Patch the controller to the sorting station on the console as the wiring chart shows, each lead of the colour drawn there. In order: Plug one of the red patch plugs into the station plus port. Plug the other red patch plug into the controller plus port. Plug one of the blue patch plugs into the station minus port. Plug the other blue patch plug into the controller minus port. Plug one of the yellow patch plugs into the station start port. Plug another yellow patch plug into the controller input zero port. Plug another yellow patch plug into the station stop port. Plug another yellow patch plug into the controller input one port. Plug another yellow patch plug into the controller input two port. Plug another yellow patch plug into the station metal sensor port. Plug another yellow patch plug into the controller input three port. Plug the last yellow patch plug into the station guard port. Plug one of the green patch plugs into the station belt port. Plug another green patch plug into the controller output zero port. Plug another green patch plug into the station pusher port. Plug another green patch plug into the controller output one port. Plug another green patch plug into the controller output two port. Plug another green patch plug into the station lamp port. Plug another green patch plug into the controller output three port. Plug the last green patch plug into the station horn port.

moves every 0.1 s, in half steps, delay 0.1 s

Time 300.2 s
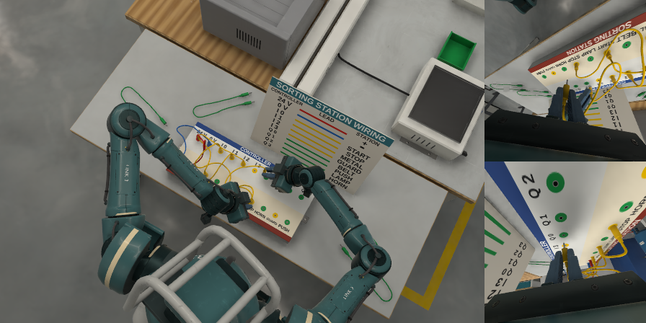C574 R521855345441577527458499409010e585793266 L507830312542590512470501595010e431750348

R474504512502500501500e485498518
R479500509
R486498508
R492500503
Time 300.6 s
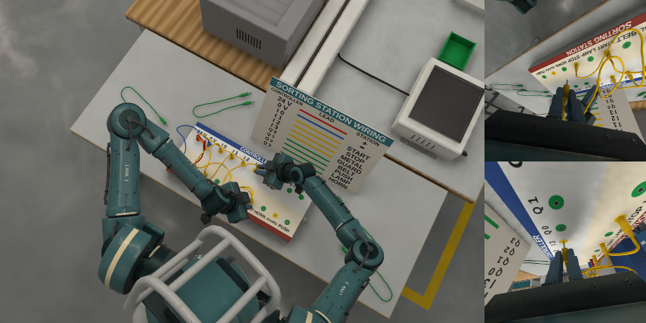C574 R515856347441576527458500409010e582793269 L507830312542590512470501595010e431750348

hold
hold
hold
R500500500
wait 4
R499506502
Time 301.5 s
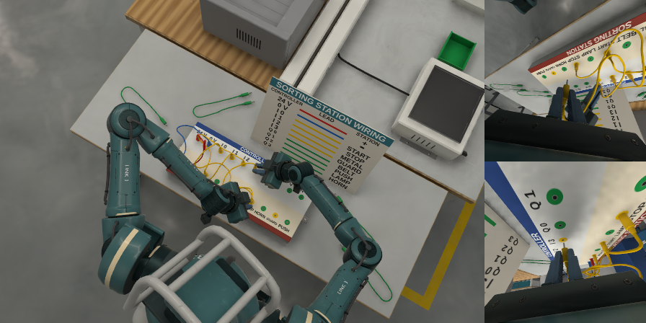C574 R514856348441576527458500409010e581793270 L507830312542590512470501595010e431750348

R499510504
R499510502
R500508500501500498500
R500508500
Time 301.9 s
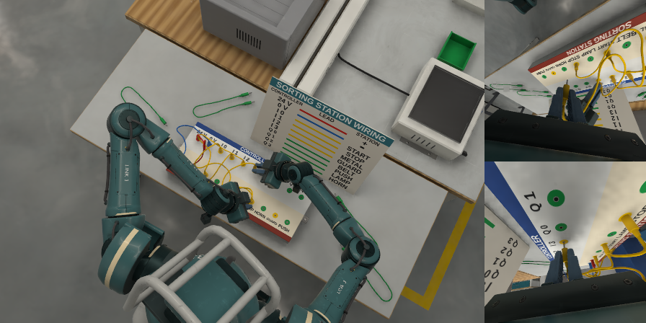C574 R514858348441576527458500409010e580794270 L507830312542590512470501595010e431750348

R498508499
R500510500
R498512499
R498512499498500499500
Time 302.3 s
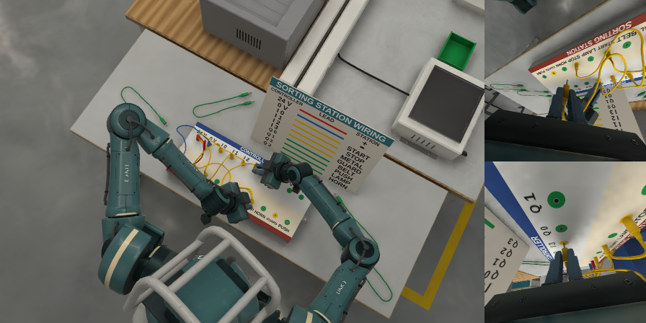C574 R514858348441576528458501409010e580794270 L507830312542590513470501595010e431750348

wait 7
R499512497
R501512498
hold
hold
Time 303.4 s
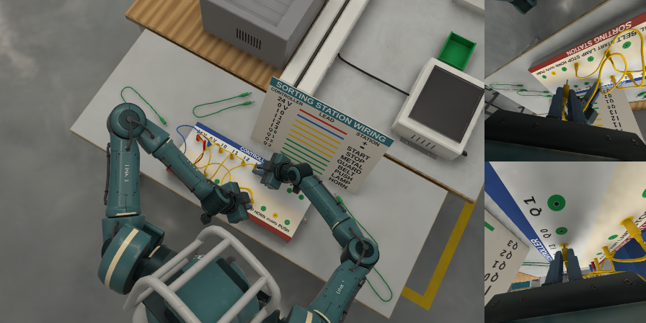C574 R514859348442576527458500409010e579795270 L507830312542590512470501595010e431750348

hold
R498506499
R498510499
R498512499
R498512499
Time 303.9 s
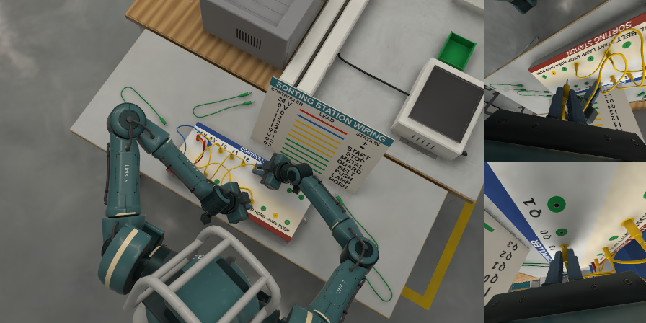C574 R514860348442576527458501409010e579795270 L507830312542590512470501595010e431750348

R500516500
R500518500
R500520500
R499520502
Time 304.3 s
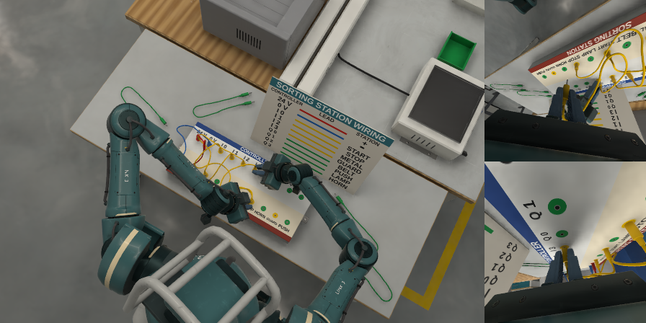C574 R514861348441576527458501409010e579796270 L507830312542590513470501595010e431750348

hold
hold
hold
R500512500
R500506500
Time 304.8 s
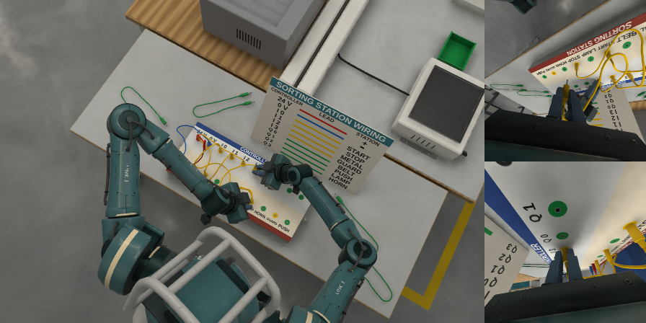C574 R514861348441576527458500409010e579797270 L507830312542590513470501595010e431750348

R500502500
R498498499
hold
hold
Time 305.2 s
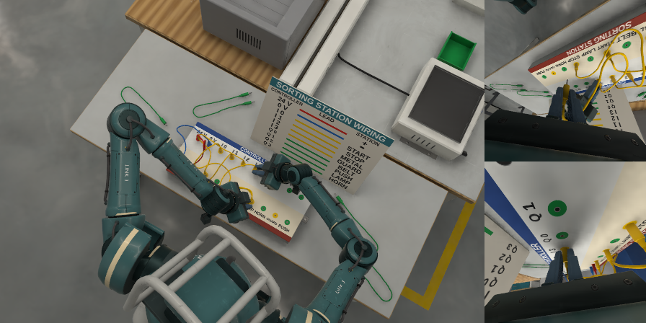C574 R514861348442577527458501409010e579796270 L507830312542590512470501595010e431750348

hold
hold
R500498500500500500519
R500500500
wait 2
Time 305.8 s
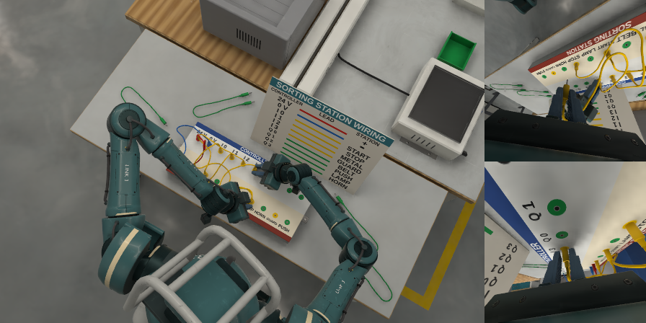C574 R514861348442577527458501409024e579796270 L507830312542590512470501595010e431750348

hold
R506500496498500499500
R514496492497500497500
R526492488495500492500
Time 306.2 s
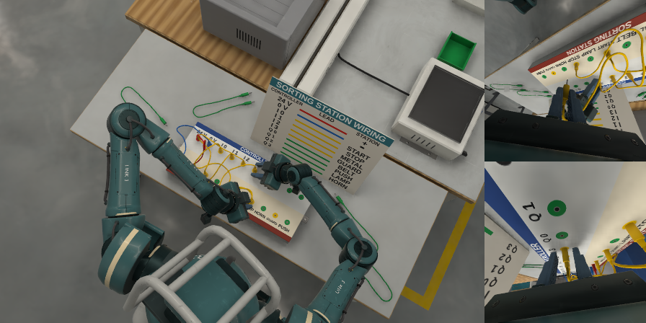C574 R515861348442577527458500409029e580795270 L507830312542590512470501595010e431750348

R536490484493500485500e519464501
R545492478489500479500e518456505
R552494477486500475500e515456506
R554494476487500474500
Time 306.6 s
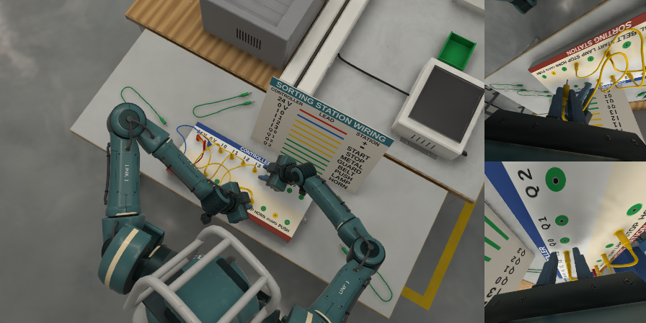C574 R523859344453585522458500409029e584787270 L507830312542590512470501595010e431750348

R552492475488500476500
R551492472492500482500
R556492472493500489500 L500500500502498501500
R561490470 L506502500503496499500
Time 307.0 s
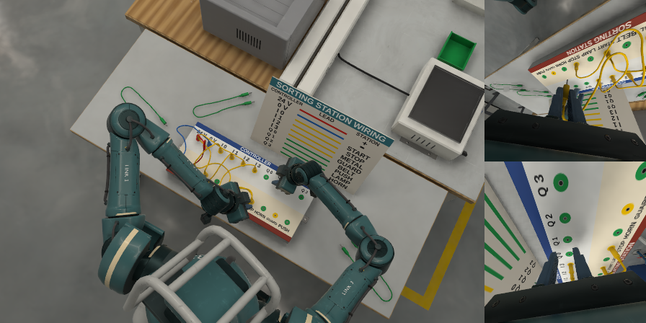C574 R533858339466593516458500409029e586782269 L507830312542590512470501595010e431750348

R563488470e536484460 L513504499501494496500
R561488470e535484458 L526508495503490493500
R560488471502498501500e532490456 L537510493506486489500
R562490472e530492456 L547512490508482486500
